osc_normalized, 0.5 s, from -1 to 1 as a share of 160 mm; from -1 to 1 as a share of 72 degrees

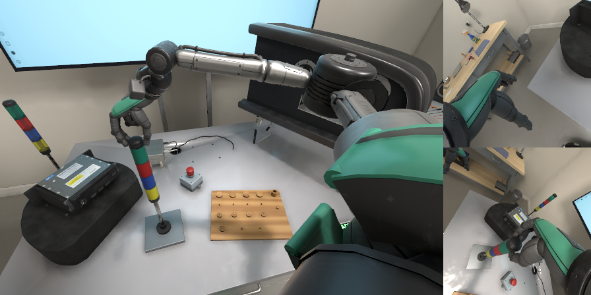R 513 -170 1189, -1 -1 -100, 73 68 -2, 33, tips 15 24 125, 24 74 126, 6 71 126, -10 40 66, -22 39 60. L 449 280 1018, -1 0 -100, -82 -57 1, 96, tips 15 12 123, 21 -106 124, 4 -106 125, -13 -107 122, -28 -104 102. Base. Head -42 38. Camera 68 -58 1487, 58 -53 -62, -67 -74 0

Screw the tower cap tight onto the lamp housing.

[-0.005, 0.001, 0.006, 0.001, -0.001, 0.029, 0.68, 0.000, 0.063, -0.017, -0.008, -0.034, -0.008, -0.001, -0.026, -0.013, 0.000, 0.000, -0.019, 0.005, 0.000, -0.019, 0.000, 0.000, 0.000, 0.000, 0.000, 0.000, -1.00, 0.000, 0.000, 0.000, 0.000, 0.000, 0.000, 0.000, 0.000, 0.000, 0.000, 0.000, 0.000, 0.000, 0.000, 0.000, 0.000, 0.000, 0.000, 0.000, 0.000]
